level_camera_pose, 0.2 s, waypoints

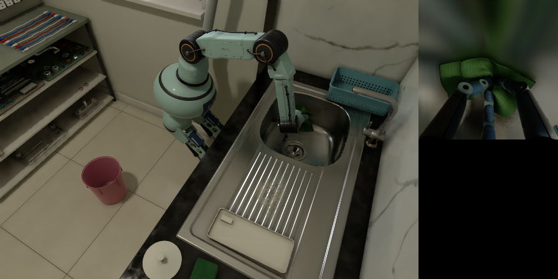R 440 1006 993, 40 53 74, 40 -83 38, 6, tips 0 0 146, 8 13 147, -14 10 142. Base. Camera 1714, -1 77 64, 100 1 0
R610751498540553574540417538006t500500500i500500500m500500500 B500500500

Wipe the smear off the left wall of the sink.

R615750496540553575540417538013t500523484i473475476m514490491
